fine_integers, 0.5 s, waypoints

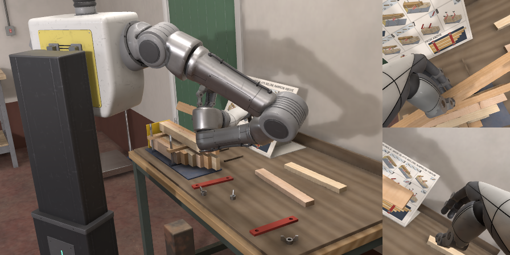R 453 -309 198, 58 -12 -81, 74 -34 58, 40, tips 14 23 134, 25 78 135, 7 78 135, -11 79 132. L 551 -66 226, -46 6 -88, -83 33 46, 12, tips 16 -36 133, 24 -65 136, 6 -64 135, -12 -63 131. Base. Camera -906 -996 716, 79 54 -31, 54 -84 -8
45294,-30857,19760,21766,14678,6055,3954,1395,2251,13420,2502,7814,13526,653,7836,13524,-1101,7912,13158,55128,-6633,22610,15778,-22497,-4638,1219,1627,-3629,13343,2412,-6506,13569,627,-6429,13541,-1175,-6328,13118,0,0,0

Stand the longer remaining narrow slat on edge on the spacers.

41790,-43511,12253,26484,15092,2820,3993,1383,2274,13419,2502,7907,13524,652,7834,13528,-1099,7913,13155,51699,6142,19467,15808,-25743,152,20,1721,-6102,12355,2227,-4913,12926,627,-5726,13240,-1159,-5963,12984,-8,4,5
